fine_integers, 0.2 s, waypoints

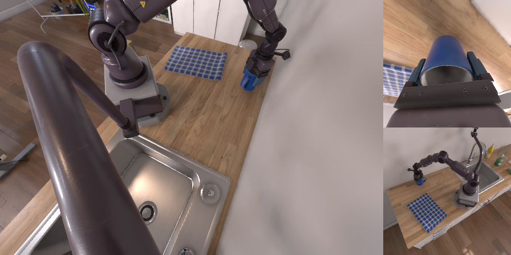R 507 -57 81, 0 0 -100, 0 -100 0, 78. Camera 90 -421 506, 14 42 -90, 95 -31 0
50695,-5655,8051,31408,-10,-69,7752

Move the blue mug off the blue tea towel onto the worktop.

50757,-5777,6551,31415,1,3,6360
